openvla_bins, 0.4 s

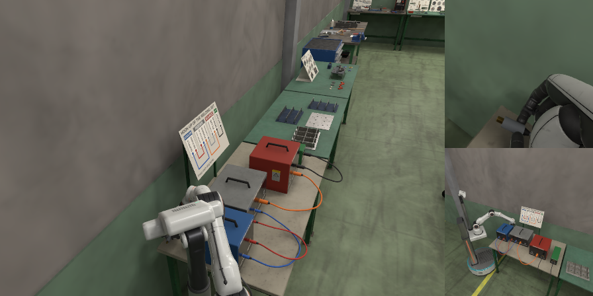R -278 483 1698, -1 97 25, -97 -7 24, 3, tips 24 48 154, 26 83 156, 9 62 90, -14 59 80, -31 59 73. Base. Camera 1318, -3 -85 -52

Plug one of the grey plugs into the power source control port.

128 117 121 119 127 130 0 128 128 128 128 127 127 128 129 128 128 129 128 128 128 128 128 128 128
